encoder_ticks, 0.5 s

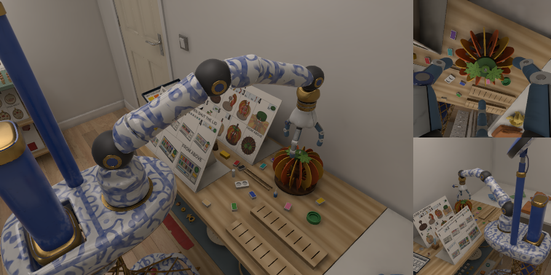R joints 24 55 11 55 -10 71 86, 638 -200 192, 0 0 -100, -17 -99 0, 121, tips 0 -67 147, 60 34 147, -60 35 147. Torso joints 590. Base. Camera -58 -645 821, 45 66 -60, 80 -60 -6
2325,2670,2178,2677,1936,2855,3021,121,0,-67,147,60,34,147,-60,35,147,590,0,0,2048

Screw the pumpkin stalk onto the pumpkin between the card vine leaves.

2333,2637,2219,2741,1903,2829,2830,88,0,-56,147,42,24,147,-42,24,147,590,0,0,2048
